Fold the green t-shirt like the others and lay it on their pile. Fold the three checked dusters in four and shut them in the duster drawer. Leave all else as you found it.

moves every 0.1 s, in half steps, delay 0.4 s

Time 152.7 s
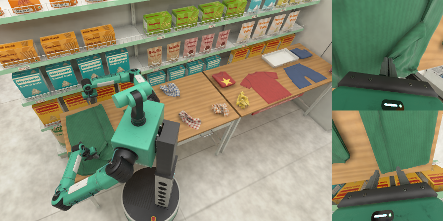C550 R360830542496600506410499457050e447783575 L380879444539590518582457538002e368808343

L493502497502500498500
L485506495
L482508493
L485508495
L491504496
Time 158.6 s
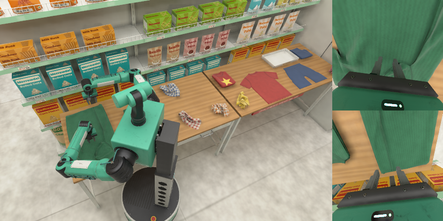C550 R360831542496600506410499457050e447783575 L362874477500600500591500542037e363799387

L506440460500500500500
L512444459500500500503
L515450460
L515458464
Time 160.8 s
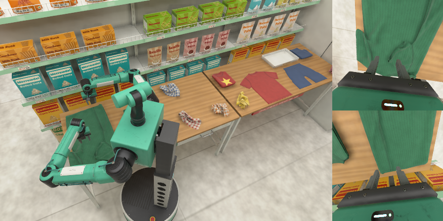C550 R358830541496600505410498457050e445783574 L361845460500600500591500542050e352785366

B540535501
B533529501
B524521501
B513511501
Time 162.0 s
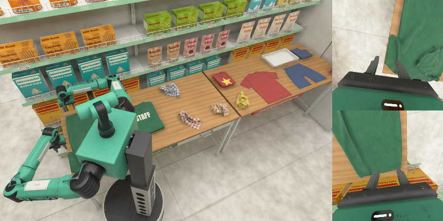C550 R320830522496600506410499457050e407783555 L323845441500600500590500543050e315785347

R489510506 L511504494
R472524514500500500503 L520514486500500500503
R457538521502500500500 L526522478
R449546529502500502496 L533526473500500500495
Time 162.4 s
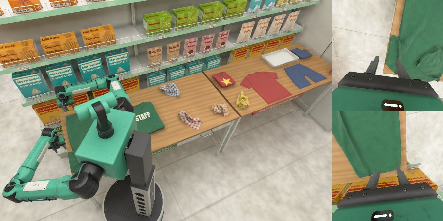C550 R319831521496600506410499457050e406783555 L322845440500600500590500543050e315785347

R445548531 L537528472
R445548531502500502496 L540526476
R443548532 L538526476
R443550532502500502500 L536526474
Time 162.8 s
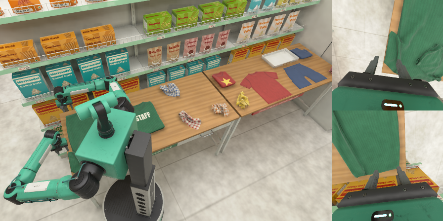C550 R312837525496600506410499457053e403785553 L327849437500600500590500543053e316787345

R445552529505500503500 L535526473
R447550529 L537524472
R448546527502500502503 L534522475500502500503
R452540524502500502500 L531520480
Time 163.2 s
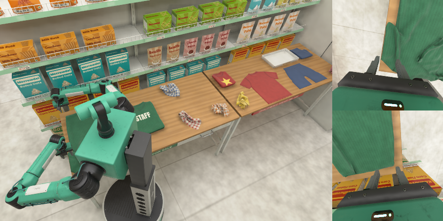C550 R300848533496600507410499457048e395789547 L335855432500600500590500543048e318791341

R463528518503500504496 L524516485500500500496
R476516513 L516510491
R489506506 L511504494
hold
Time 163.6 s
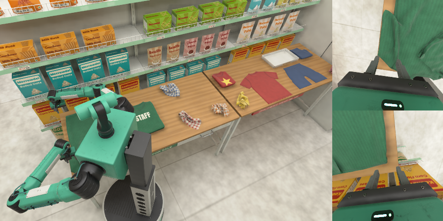C550 R288860539496600508410500457051e385792539 L342860427500600500591500542051e319795337

hold
hold
hold
hold
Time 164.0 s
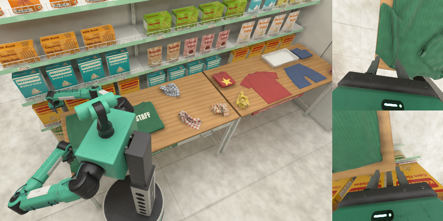C550 R284864542495599509410499457047e379793533 L345862425500600500590500543046e320797336

R512504498500500498500e496496499 L489508496
R520516500497500496504 L478518492500500500505
R529528500497500496500 L469532490
R532538498497500495500 L467540490
R528544498495500495500 L473548489500500502500
R520548498495500495500 L482552491
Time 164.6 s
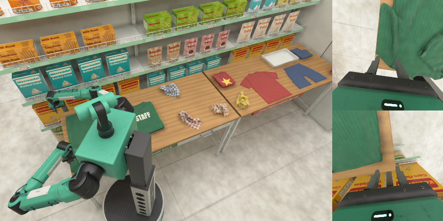C550 R284864542495599509410499457047e379793534 L344863425500600500591500542046e320797336

R512546500497500495500 L493550493
R505540497 L499544496502500500503
R503530495 L502534498
R504520497 L502522498500500502496
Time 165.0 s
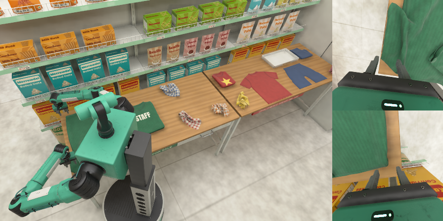C550 R289871542498600507410501457051e382796534 L338870424500600500590500543051e322799334

R504508497 L502510500
L502502500500500500500
hold
hold
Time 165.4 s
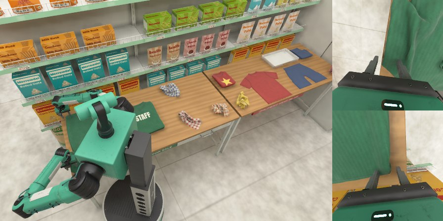C550 R291882542501600504410503457051e380799530 L336882423500600500591500542054e324803334

hold
L502498498
hold
hold
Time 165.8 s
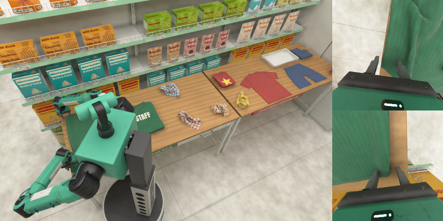C550 R292883542501600504410503457051e380800529 L336883423499600500591501542050e324804334

R502498498
R503500495500502500500 L504498499
R503502495 L504500499
R504502497 L504502499
R504502497 L502502498
L502502498
R504500499500500502492 L504502499500500500492
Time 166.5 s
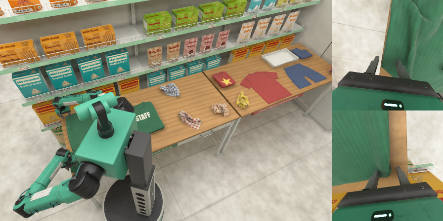C550 R291883542501600504410503457051e380800529 L336883423499600500591501542050e324804334

R506500501 L506500501
R509498502500500500492 L508500500500500500490
R511498502 L509500502
R510498500500500500490 L509500502500500500490
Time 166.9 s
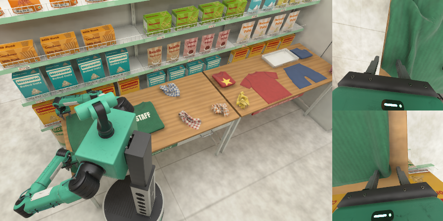C550 R292884542501600504409503458051e380801529 L336884423499600500591501542050e325804334

R510500500500500500490 L509500502500500500490
R509500502500500500491 L508502500500500500492
R509500502 L508502500
R509500502500500500494 L509502502500500500493
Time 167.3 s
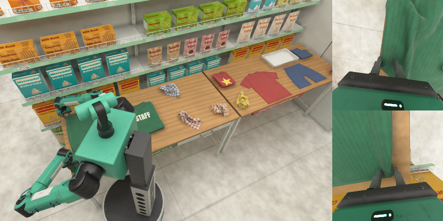C550 R293885543501600504410502458026e381801530 L338884424500600500591500542025e325804335

R511500502 L511502502
R511502502500500500495 L509502502500500500495
R511502502500500500495 L509502502500500500495
L508502500
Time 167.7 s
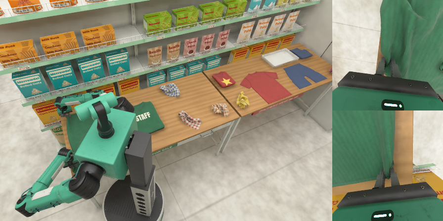C550 R295885543501600504410502457011e382801531 L339884425500600500591500542009e325805336

R506500501
L504502499
R504502499500500500490
hold
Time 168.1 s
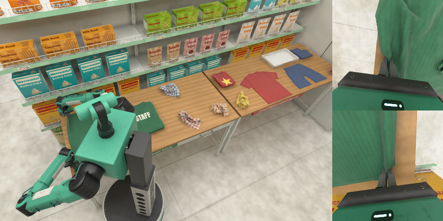C550 R296885544501600504410502457005e384801532 L341884425500600500590501543005e325806337

hold
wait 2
R504494501 L502488500
R505484503500500502500 L504474501
R507472507 L507458503
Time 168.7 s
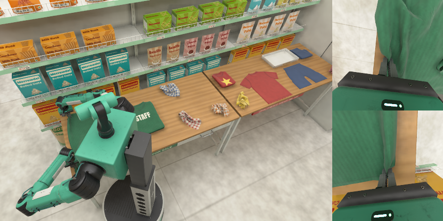C550 R296885544500600504410502457004e385801533 L341884425499600500590501543005e325806337

R511464506499500504500 L511448506500500502500
R514462507497500507500 L518444509499500504500
R514466507498500509500 L525446511497500505500
R516470509498500509500 L531452512497500507500
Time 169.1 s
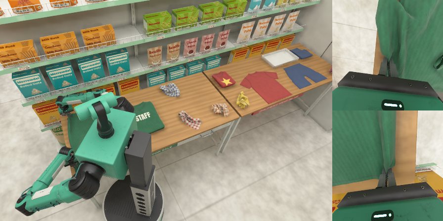C550 R297883545500600504410502457004e386801534 L341881426500600500591500542005e325805337

R516474507496500509500 L537460513496500509500
R518478507496500509500 L540464516496500509500
R520482508496498509500 L542468518496500509500
R520484510496498511500 L544474518496500509500
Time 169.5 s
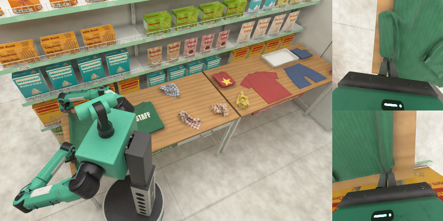C550 R299876547495600503410497457004e392799540 L345869428497600499590504543005e323801339

R520484510496500511500 L547480519496500509500
R522488510496500511500 L549486519496500509500
R522492510496500511500 L549490519496500511500
R525498511496500511500 L549498521494500511500
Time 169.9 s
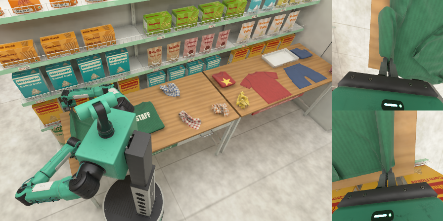C550 R303872549488599500411489457004e400798545 L354862432490599496590511542005e322801348

R525502511496500511500 L549508521494500511500e512494571
R523506512496498511500 L547518521496500511500e510484571
R522508510494498511500 L545522520496500509500e517494564
R522510508494500509500 L544526516496500509500
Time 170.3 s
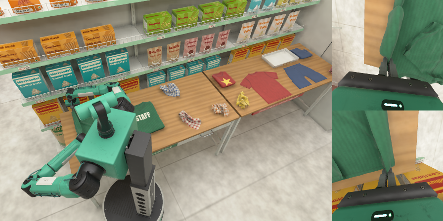C550 R308870552480598497412481457004e409797550 L364860437482598492589519542005e324802360

R522510510496500509500 L544528516496500509500
R522512510496500511500 L542528516496500511500
R525514511494500511500 L540528518496500511500
R524514509494500511500 L538530519496500509500
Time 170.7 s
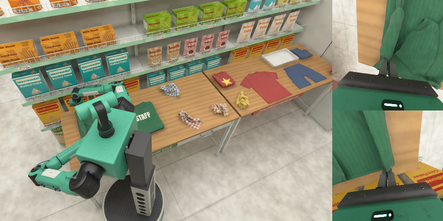C550 R312872555473596493414473457004e417797553 L374864442475596488587528541005e328801375

R522516510496498511500 L536534517496500509500
R520518508496498509500 L531534514496500509500
R518516507497500507500e513500502 L525532513498502509500
R513512505497500507500 L518524509
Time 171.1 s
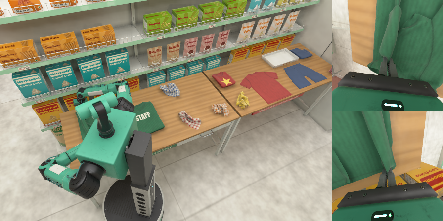C550 R317875557466593490416464459004e424797554 L383871446468593485585536540005e336806386

R509508502 L513514505498500502500
R504504499
L504500499500500502500
hold
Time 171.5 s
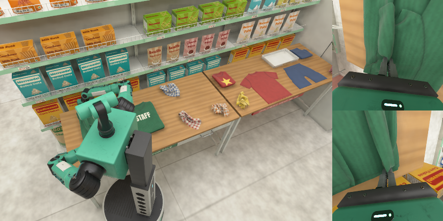C550 R321880559460591487419459459004e429797555 L389878449462591482582542538005e344810394

R502496498
hold
hold
hold
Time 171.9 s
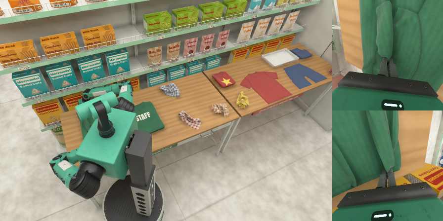C550 R321881560459590486419457459004e430797555 L390879450461590482582543538005e346811396

hold
R495496495499500504500 L497502496
R490496492496500509500 L497504495498500502500
R488498490494500511500 L497502495497500505500
R488498490496500511500 L499502494
R488496490496500511500 L499502494499500504500
R488494490496500511500 L499502494499500504500
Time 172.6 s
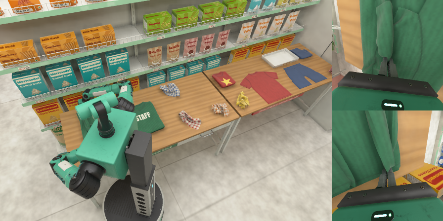C550 R321881559457589486420456459004e430798555 L389880450461590482582543538005e346811395

hold
R499498496498500502500 L500500498
hold
hold
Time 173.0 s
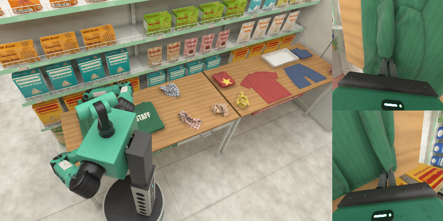C550 R318880558451585483424448461004e431799554 L389881449458589480580546537005e347811396

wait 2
R504492499500498500520 L504496499500498500519
R507488503500498500530 L508492498500498500529
R513486505 L513490502
R520490506 L515490505
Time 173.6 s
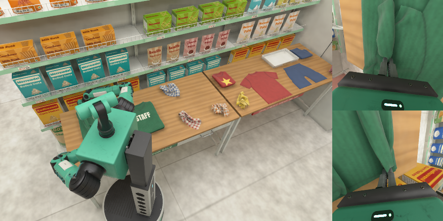C550 R317880557449584482425446462004e431800554 L388881449458588480580547537005e347811396

R529492513501500496500 L518492507502500498500e511510504
R538494515504500491500 L522492506503500495500e511518496
R549490519509500484500 L526484509506500489500e507512493
R556480517512500477500 L529470515509500482504e498502492
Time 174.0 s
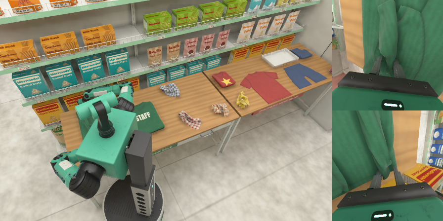C550 R318879558449584481425446461034e432799554 L390880449458588480580547538034e347811397

R551460510511502475504 L522456516510500480500e485496489
R540442498511502475500 L513446516512500477500
R530434488512500477500 L505440515512500477500
R521432482510500478500 L499438516510500480500
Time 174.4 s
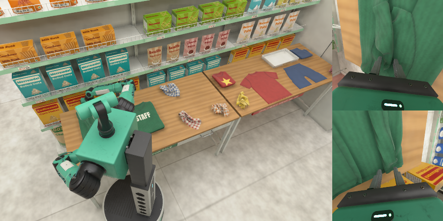C550 R326878562455588484422453459034e436795557 L394877451462591482582542539034e349813397

R517432474506502480500 L491438516509500482500
R514434467505500483500 L478438515507500486503
R511438461505500483505 L469442516506500489500e462454495
R506442458503500483504 L461446518506500489500e458446494
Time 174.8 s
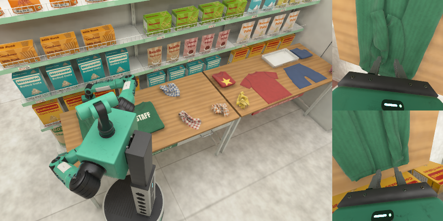C550 R335868562471595492415471457038e439786560 L397867455477597489587525542038e345812393

R503446453503500485500 L455450517506500489500e464458485
R500450449503500485500 L452454514504500489500e471474479
R496456452504500487500 L453460509504500491500
R494466458502500489500 L459468508505500493503
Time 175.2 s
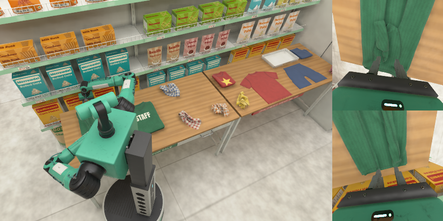C550 R338854556484599497411485456043e438782562 L393854459489599495590513543041e339806391

R493476467501500494505 L469476506503500495500
R495484475501500496500 L478484504501500496500
R500490488502500498497 L488492502
R501494494
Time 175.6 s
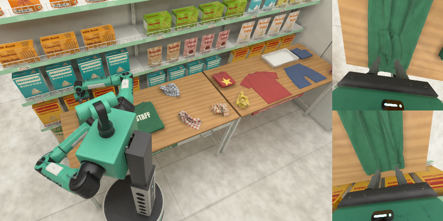C550 R338844547495600499410495456042e432782561 L383844463497600498590504543041e332799387

hold
R502498498
hold
hold
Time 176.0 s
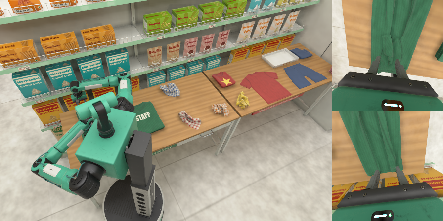C550 R336840542499600500410499456044e428783561 L377840464500600500590500543044e330797385

hold
R504496497500496500500 L497500495500492500504
R508496498500490500500 L492504491500482500500
R510496500500484500500 L490508490500474502500
R513496502500480500504 L487512488500468502503
R515494503500480500500 L487516488500464500500
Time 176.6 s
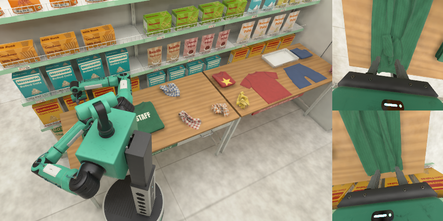C550 R336840542499600500410499456044e428783561 L377840464500600500590500543044e330797385

R517494503500480500500 L487520488500464500503
R515494501500478500500 L488522490500464500500
R514496499500478500500 L488522490502464500503
R515496501500480500500 L489526488502464500500
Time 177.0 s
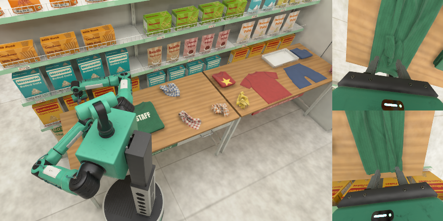C550 R338840542499600500415499447048e430782561 L375842463499600500581501558051e330799382

R515494501500480500503 L489528488500464502503
R515494501500478500500 L490528490500464502500
R515494501500478500496 L490530490500466500500
R515494501500480500500 L490532490500464500500
